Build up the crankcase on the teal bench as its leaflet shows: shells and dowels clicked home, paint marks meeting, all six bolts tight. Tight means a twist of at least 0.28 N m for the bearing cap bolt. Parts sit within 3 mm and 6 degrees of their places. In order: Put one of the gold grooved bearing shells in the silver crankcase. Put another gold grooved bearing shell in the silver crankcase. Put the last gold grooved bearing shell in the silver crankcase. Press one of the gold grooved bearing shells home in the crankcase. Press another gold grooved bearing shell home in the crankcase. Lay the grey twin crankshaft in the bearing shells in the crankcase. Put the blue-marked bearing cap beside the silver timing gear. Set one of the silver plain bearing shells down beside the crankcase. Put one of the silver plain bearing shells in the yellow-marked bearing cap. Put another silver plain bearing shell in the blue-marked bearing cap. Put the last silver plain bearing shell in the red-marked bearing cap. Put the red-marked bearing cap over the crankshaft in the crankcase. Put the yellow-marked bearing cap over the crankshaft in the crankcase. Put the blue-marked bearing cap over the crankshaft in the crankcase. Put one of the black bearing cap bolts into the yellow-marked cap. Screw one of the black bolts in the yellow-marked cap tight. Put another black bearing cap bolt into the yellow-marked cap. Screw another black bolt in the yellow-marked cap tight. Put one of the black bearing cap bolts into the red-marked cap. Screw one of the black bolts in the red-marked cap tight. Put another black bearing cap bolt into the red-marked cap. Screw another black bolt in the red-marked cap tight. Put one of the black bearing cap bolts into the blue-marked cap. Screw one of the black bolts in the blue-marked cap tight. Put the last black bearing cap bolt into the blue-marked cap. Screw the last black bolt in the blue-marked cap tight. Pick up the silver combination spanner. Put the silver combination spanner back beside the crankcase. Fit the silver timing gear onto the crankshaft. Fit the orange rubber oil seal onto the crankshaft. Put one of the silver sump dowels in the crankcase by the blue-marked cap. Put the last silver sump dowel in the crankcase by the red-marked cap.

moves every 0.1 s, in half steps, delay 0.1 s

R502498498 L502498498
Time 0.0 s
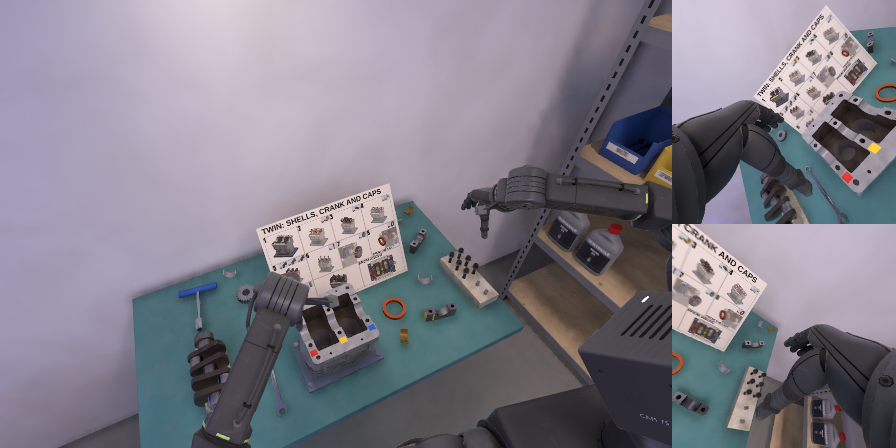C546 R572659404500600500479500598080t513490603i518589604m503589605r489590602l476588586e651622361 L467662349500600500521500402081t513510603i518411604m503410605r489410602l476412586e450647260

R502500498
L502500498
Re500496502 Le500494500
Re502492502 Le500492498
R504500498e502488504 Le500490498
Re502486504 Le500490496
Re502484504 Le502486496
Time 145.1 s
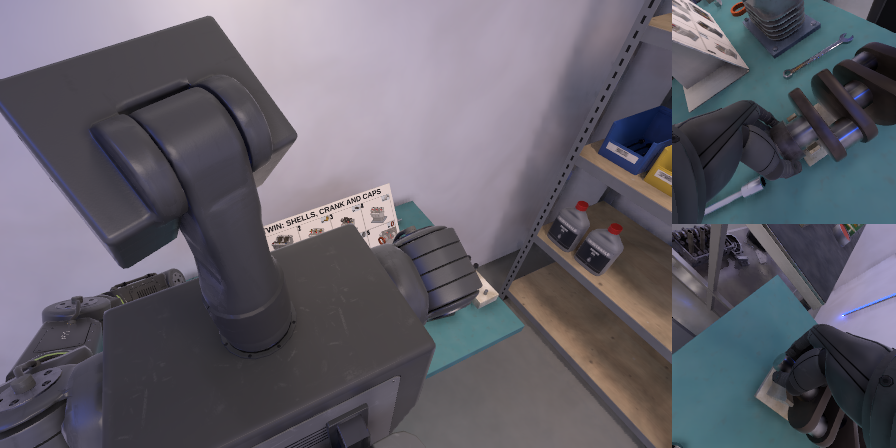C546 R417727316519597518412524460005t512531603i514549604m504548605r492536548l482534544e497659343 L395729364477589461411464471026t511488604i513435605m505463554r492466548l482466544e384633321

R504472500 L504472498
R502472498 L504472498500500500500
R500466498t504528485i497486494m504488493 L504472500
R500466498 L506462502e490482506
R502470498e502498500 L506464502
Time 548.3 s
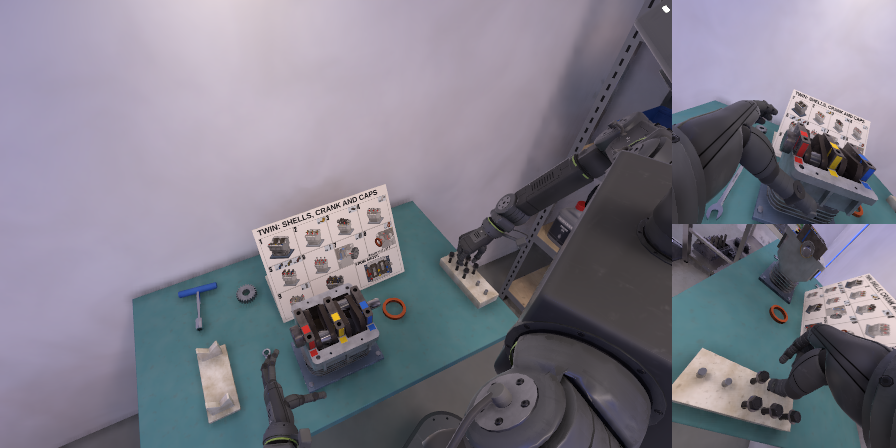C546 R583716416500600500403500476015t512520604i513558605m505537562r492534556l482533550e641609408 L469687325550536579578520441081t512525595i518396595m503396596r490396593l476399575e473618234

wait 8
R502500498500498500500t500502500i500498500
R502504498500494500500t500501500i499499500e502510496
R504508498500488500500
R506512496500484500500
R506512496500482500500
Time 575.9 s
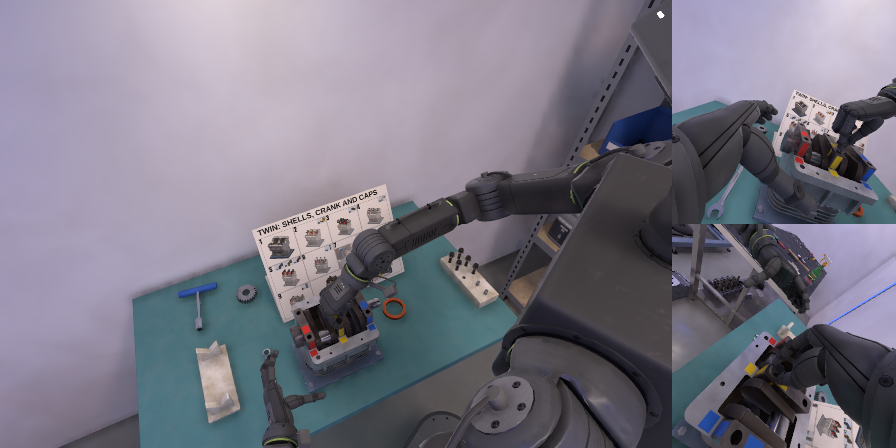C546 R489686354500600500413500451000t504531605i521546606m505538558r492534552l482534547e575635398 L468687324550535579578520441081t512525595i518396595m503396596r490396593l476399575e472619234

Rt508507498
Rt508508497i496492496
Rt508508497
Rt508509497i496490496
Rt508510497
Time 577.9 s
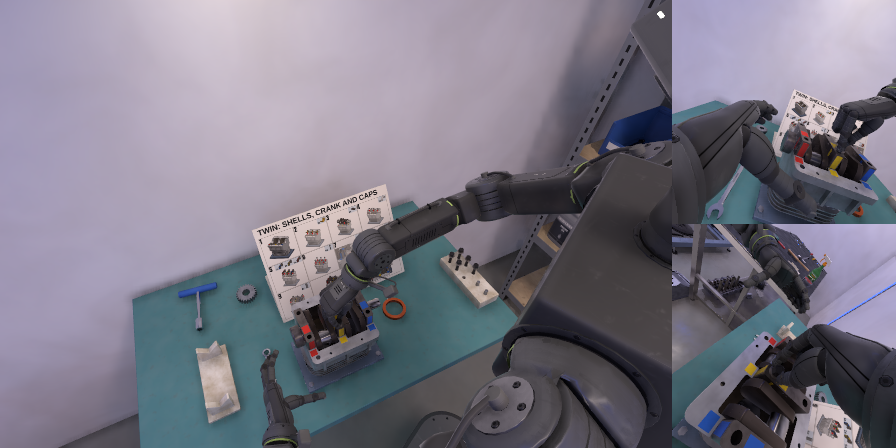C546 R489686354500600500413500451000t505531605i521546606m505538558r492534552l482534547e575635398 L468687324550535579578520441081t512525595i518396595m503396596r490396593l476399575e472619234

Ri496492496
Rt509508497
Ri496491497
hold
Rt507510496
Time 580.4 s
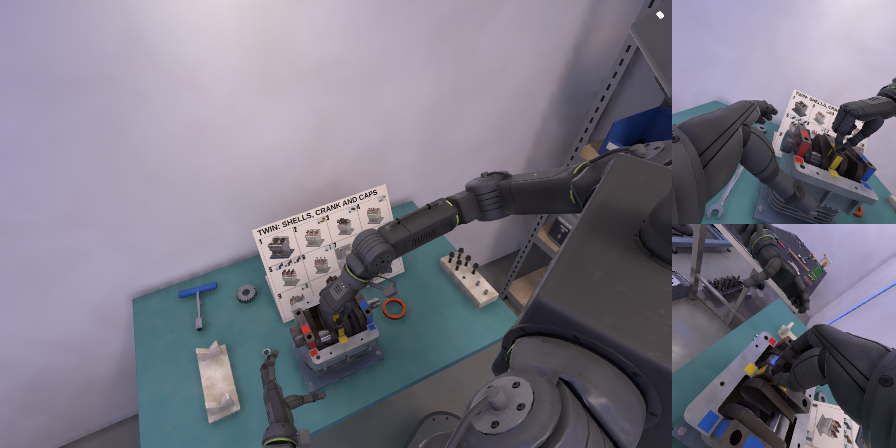C546 R488687354500600500413500451002t510529605i516549606m505538558r492534552l482534547e575635398 L468687324550535579578520441081t512525595i518396595m503396596r490396593l476399575e472619234

Rt503499500i498500500
Rt503497500i499503500
Rt502496500i499504500
Rt498497499i501503499
Rt493499500i505500500
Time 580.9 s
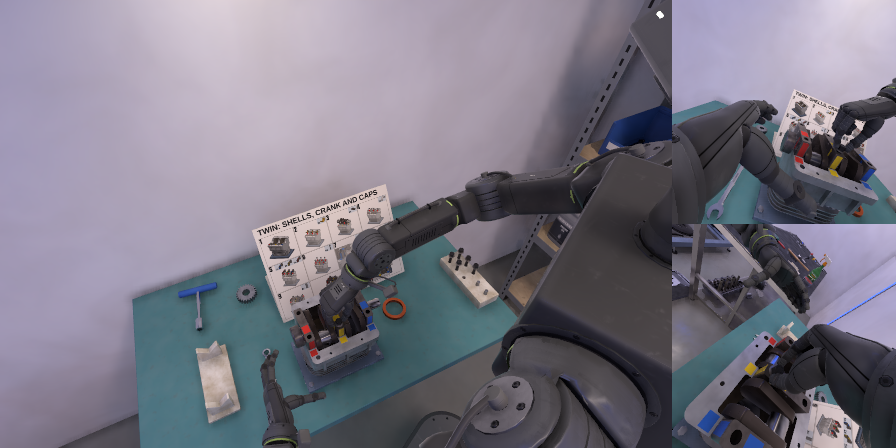C546 R489687354500600500413500451007t514525605i513552606m505538558r492534552l482534547e575635398 L468687324550535579578520441081t512525595i518396595m503396596r490396593l476399575e473619234

Rt489503500i509497500
Rt490505500i510495500
Rt495506499i505494499
Rt503508499i499492498
Rt508510499i495490498
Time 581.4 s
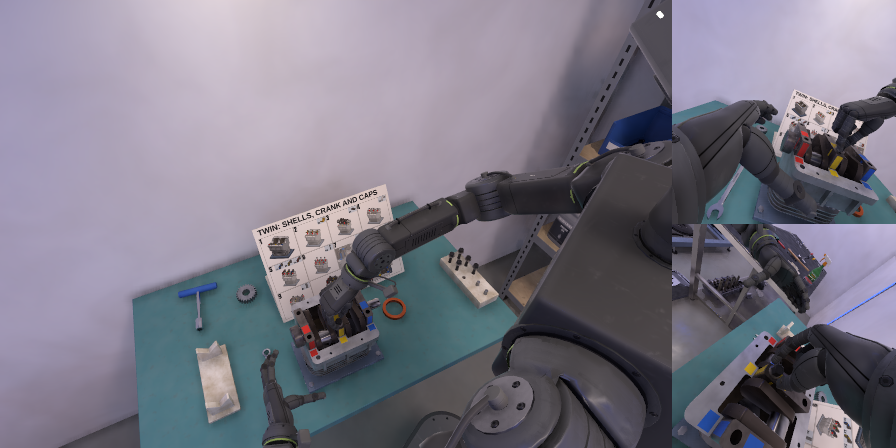C546 R489687354500600500413500451002t502528605i524549605m505538558r492534552l482534547e575635398 L468687324550535579578520441081t512525595i518396595m503396596r490396593l476399575e472619234

Rt508510499i494490498
Rt509506500i496493498
Rt509506499
Rt509507498i497492496
Ri496492496
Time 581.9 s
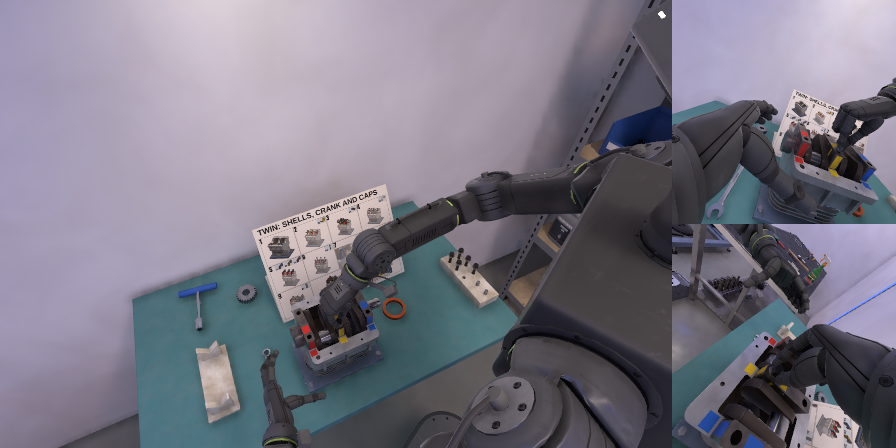C546 R489686354500600500413500451000t506530605i520547606m505538558r492534552l482534547e575635398 L468687324550535579578520441081t512525595i518396595m503396596r490396593l476399575e472619234

Rt508508497i496491496
Rt508509496i497490496
Ri498490496
Rt507510496
hold
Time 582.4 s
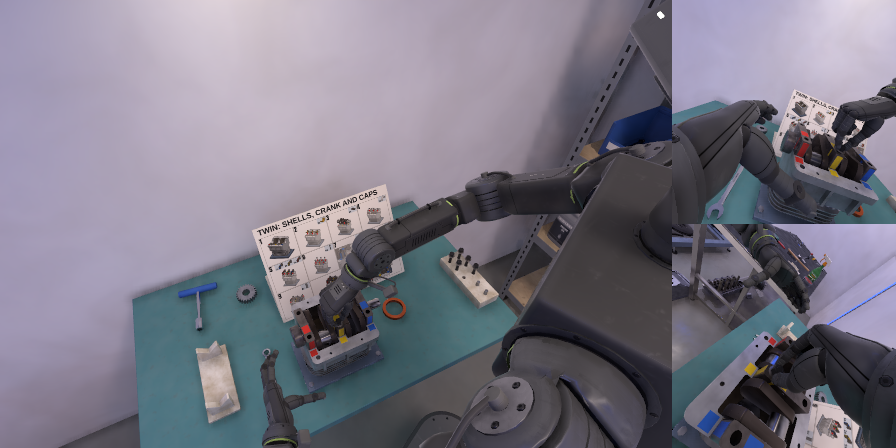C546 R488687354500600500413500451003t511528604i515549606m505538558r492534552l482534547e575635398 L468687324550535579578520441081t512525595i518396595m503396596r490396593l476399575e472619234

Rt502498500i499502500
Rt501495500i499504500
Rt500496500
Rt495498500i504502500
Rt490501500i508499500
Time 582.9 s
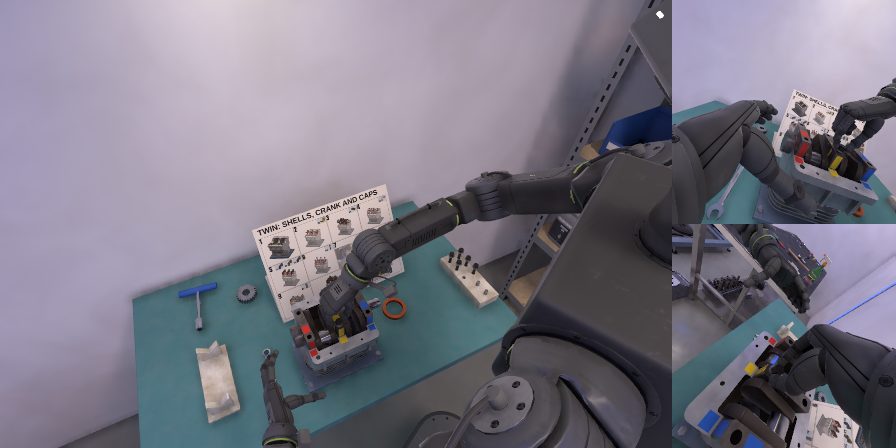C546 R489687354500600500413500451008t514524604i513553606m505538558r492534552l482534547e575635398 L468687324550535579578520441081t512525595i518396595m503396596r490396593l476399575e472619234

Rt489504500i510496500
Rt493506500i507494500
Rt499508500i501493499
Rt506510499i496490498
Rt509510499i495489497
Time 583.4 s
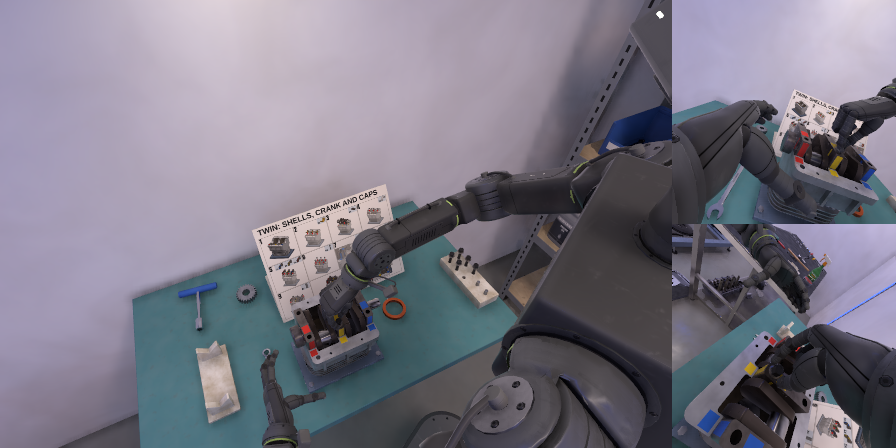C546 R489687354500600500413500451001t502529605i524548606m505538558r492534552l482534547e575635398 L468687324550535579578520441081t512525595i518396595m503396596r490396593l476399575e472619234

Rt509506499i496492497
Ri496493497
hold
Rt509507498i496492497
Ri496491496
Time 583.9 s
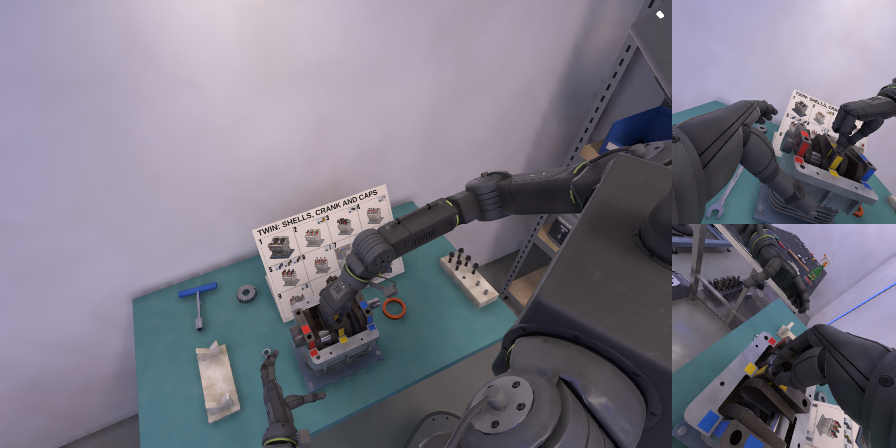C546 R488686354500600500413500451000t506531605i520547606m505538558r492534552l482534547e575635398 L468687324550535579578520441081t512525595i518396595m503396596r490396593l476399575e472619234

Rt509508497
Ri497490496
Rt507510496
hold
Rt502499500i499501500
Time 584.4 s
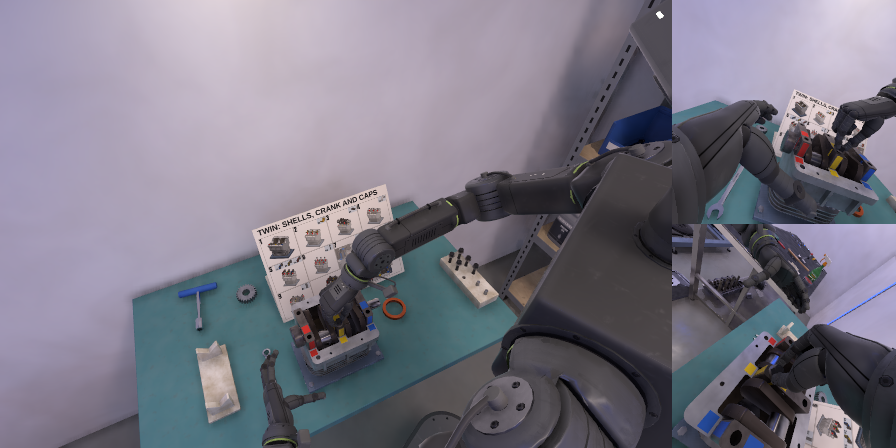C546 R488687354500600500413500451003t511528605i514549606m505538558r492534552l482534547e575635398 L468687324550535579578520441081t512525595i518396595m503396596r490396593l476399575e472619234

Rt502496500i499504500
Rt501496500
Rt498497500i503502500
Rt492500500i507500500
R502500500t489503500i510497500
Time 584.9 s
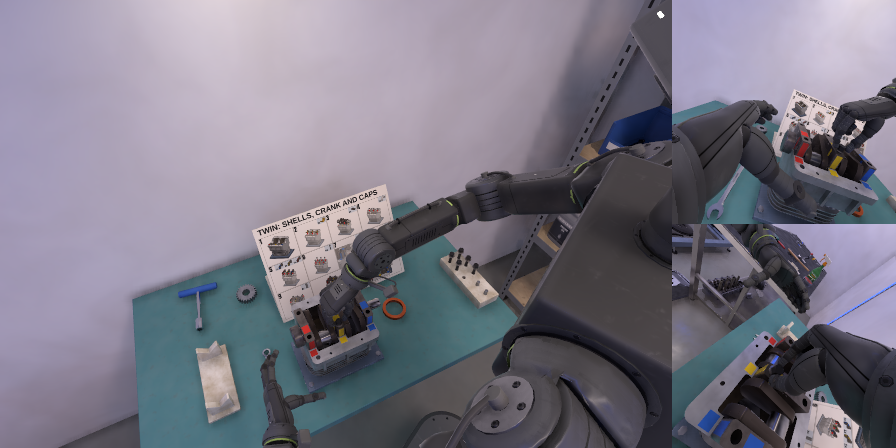C546 R489687354500600500413500451009t513524605i513553606m505538558r492534552l482534547e575635398 L468687324550535579578520441081t512525595i518396595m503396596r490396593l476399575e472619234

Rt490505500i508495500
Rt497507499i504494499
Rt504509499i498492498
Rt508511499i494489497
Rt509506500i495492498
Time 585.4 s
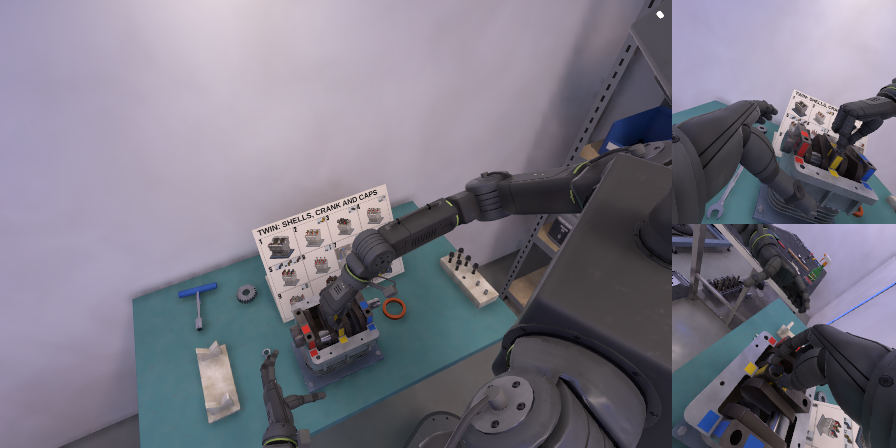C546 R488687354500600500413500451001t502530604i524548606m505538558r492534552l482534547e575635398 L468687324550535579578520441081t512525595i518396595m503396596r490396593l476399575e472619234

Rt508505499
Rt509506498
Ri496492497
Rt508508497i496492496
Rt508508497i496491496
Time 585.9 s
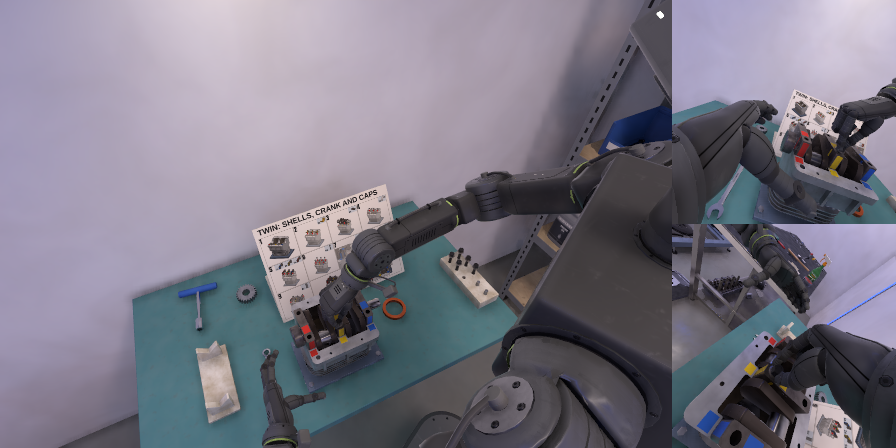C546 R488687354500600500413500451000t507530605i520547606m505538558r492534552l482534547e575635398 L468687324550535579578520441081t512525595i518396595m503396596r490396593l476399575e472619234

Rt508509497
Rt507510497i498490496
Rt506511497
Rt503500500i498500500
Rt502497500i499502500
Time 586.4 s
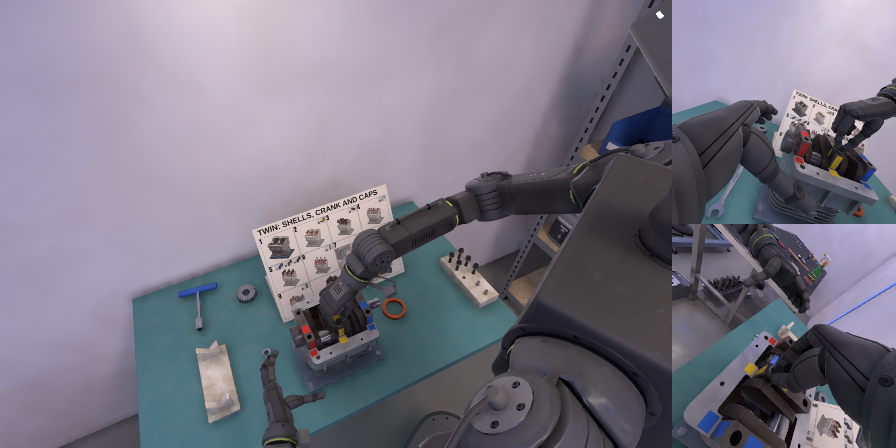C546 R488687354500600500413500451003t512528605i514550606m505538558r492534552l482534547e575635398 L468687324550535579578520441081t512525595i518396595m503396596r490396593l476399575e472619234

Rt502496500i500504500
Rt499497499i501503499
Rt494499499i505501499
Rt490502500i509498500
Rt490505500i510496500
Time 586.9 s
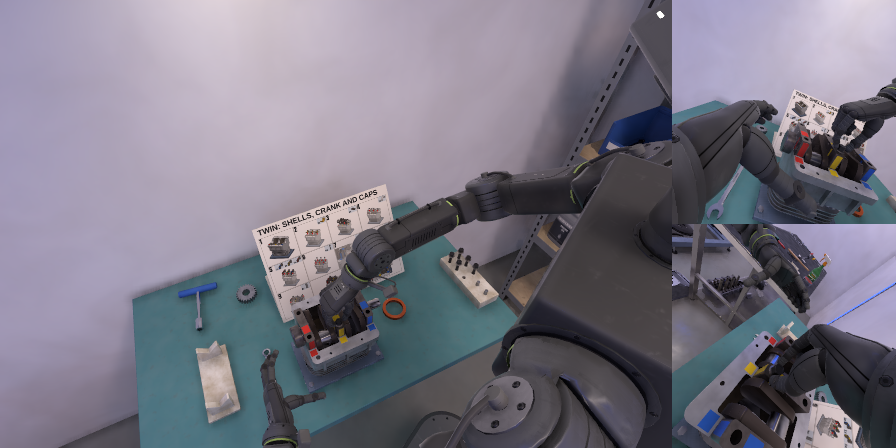C546 R488687354500600500413500451009t512524604i515553605m505538558r492534552l482534547e575635398 L468687324550535579578520441081t512525595i518396595m503396596r490396593l476399575e472619234

Rt494506500i506494500
Rt501508500i500492499
Rt506509499i495490498
Rt508510499i494490497
Rt509506499i496493497
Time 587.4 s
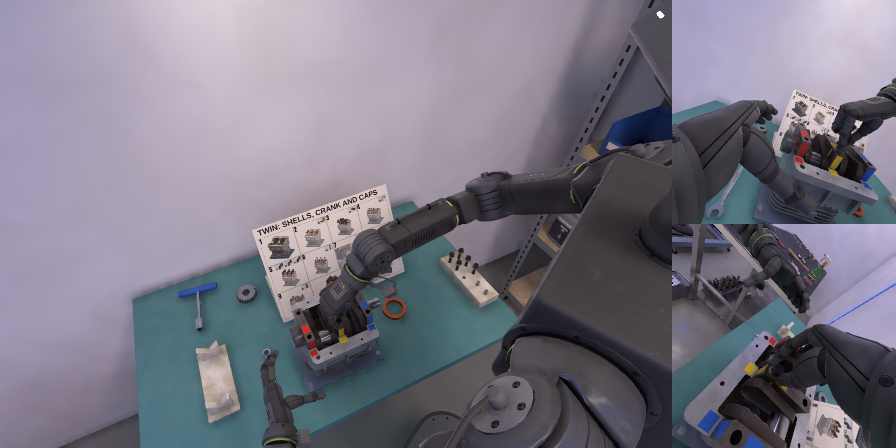C546 R488687354500600500413500451000t504532605i523546606m505538558r492534552l482534547e575635398 L468687324550535579578520441081t512525595i518396595m503396596r490396593l476399575e472619234

Ri497493497
Rt509506498i497493497
Ri496492497
Rt508508497
Rt508509497i496491496
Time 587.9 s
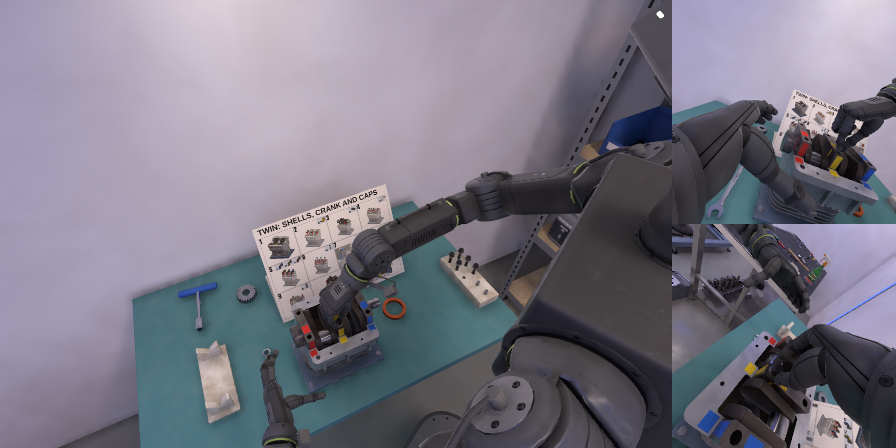C546 R488687354500600500413500451000t507530605i520548606m505538558r492534552l482534547e575635398 L468687324550535579578520441081t512525595i518396595m503396596r490396593l476399575e472619234

Rt508510497
hold
hold
Rt502499499i499501500
Rt502495499i499504500
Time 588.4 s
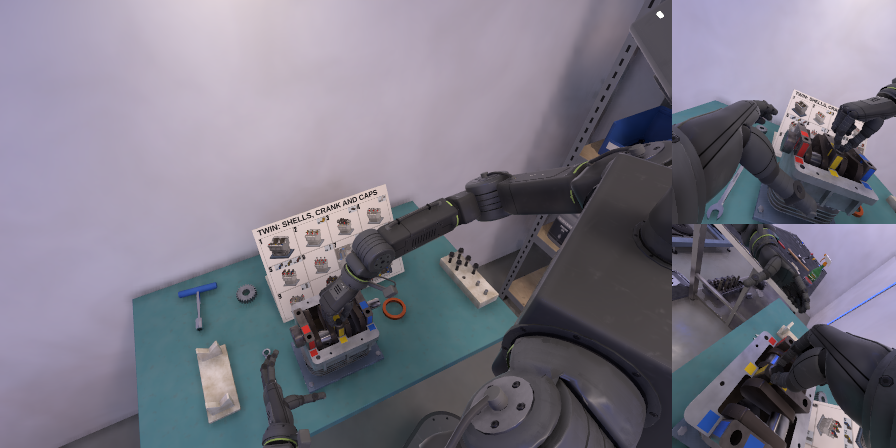C546 R488687354500600500413500451003t512528605i514550606m505538558r492534552l482534547e575635398 L468687324550535579578520441081t512525595i518396595m503396596r490396593l476399575e472619234

Rt501496500
Rt496497500i503502500
Rt492501500i508499500
Rt489504500i510496500
Rt492506500i508495500
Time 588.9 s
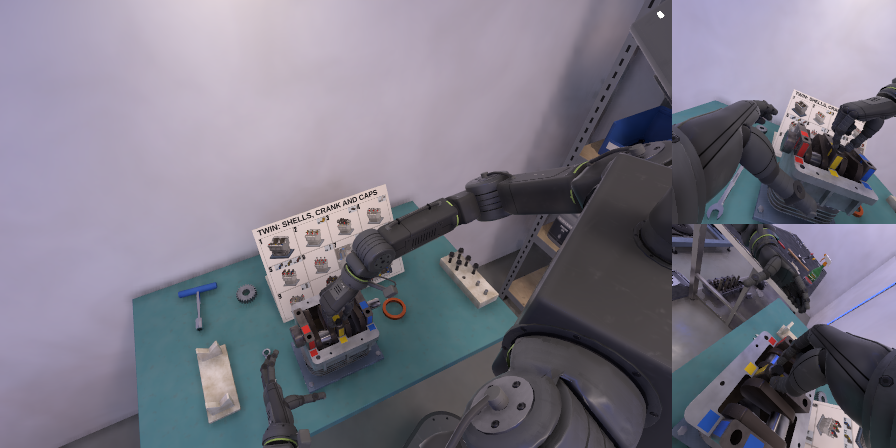C546 R489687354500600500413500451009t511524605i515553606m505538558r492534552l482534547e575635398 L468687324550535579578520441081t512525595i518396595m503396596r490396593l476399575e472619234

Rt497507500i502494499
Rt505509499i497491498
Rt508510498i494489497
Rt509506499i495492498
hold
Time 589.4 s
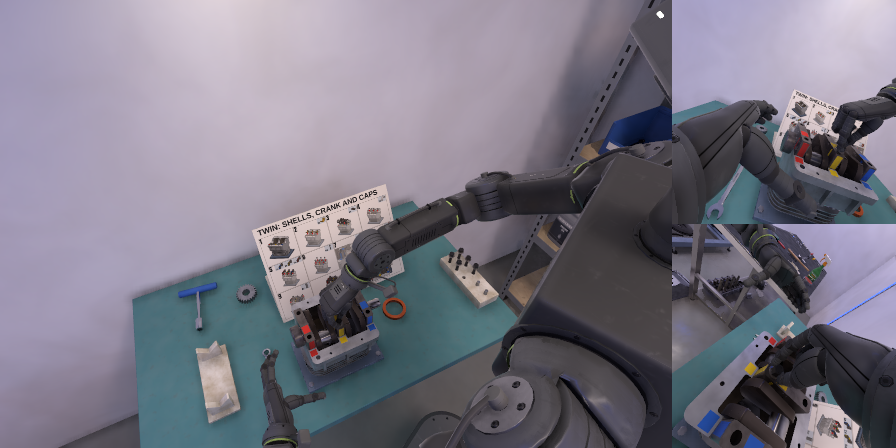C546 R488687354500600500413500451000t504532604i522546606m505538558r492534552l482534547e575635398 L468687324550535579578520441081t512525595i518396595m503396596r490396593l476399575e472619234

Rt508506499
Rt508507498i497492496
Rt509508497
Ri497491496
Rt508509497i497490496
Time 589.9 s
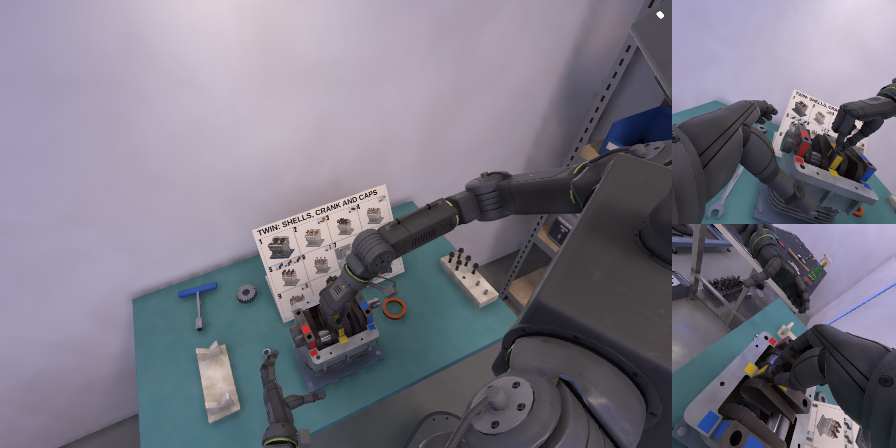C546 R488687354500600500413500451001t508529605i518549606m505538558r492534552l482534547e575635398 L468687324550535579578520441081t512525595i518396595m503396596r490396593l476399575e472619234

Rt507510497
hold
Rt503500500i499500500
Rt502497500i499503500
Rt502496500i499504500
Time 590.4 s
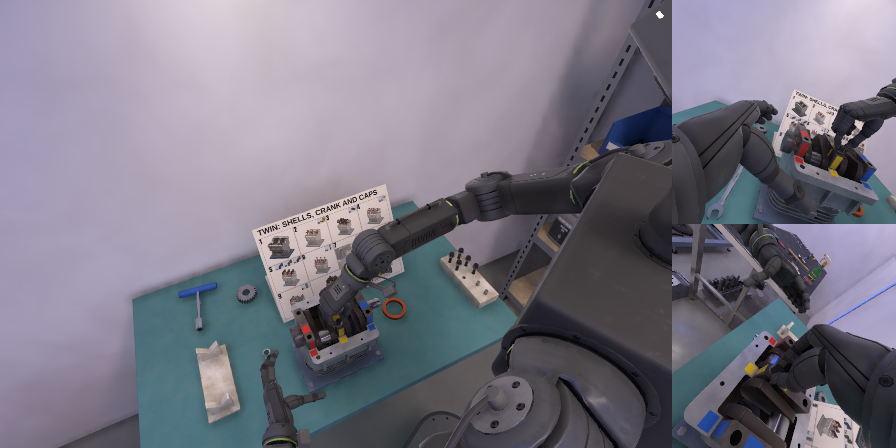C546 R488687354500600500413500451004t512528605i513550606m505538558r492534552l482534547e575635398 L468687324550535579578520441081t512525595i518396595m503396596r490396593l476399575e472619234

Rt498497499i501503499
Rt493499500i506501500
Rt490502500i510497500
Rt490505500i510495500
Rt495506499i504494499
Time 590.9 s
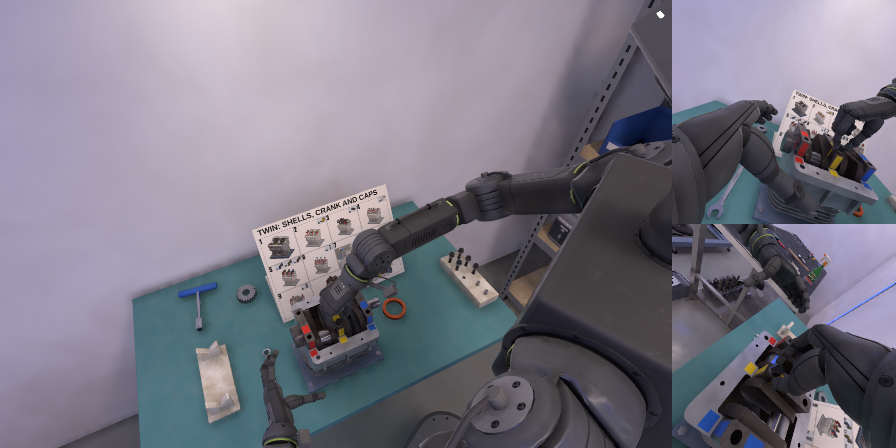C546 R488687354500600500413500451008t507524605i519553606m505538558r492534552l482534547e575635398 L468687324550535579578520441081t512525595i518396595m503396596r490396593l476399575e472619234

Rt502508499i499492498
Rt507510499i495490498
Rt508510498i495490497
Rt509506499i496493498
hold
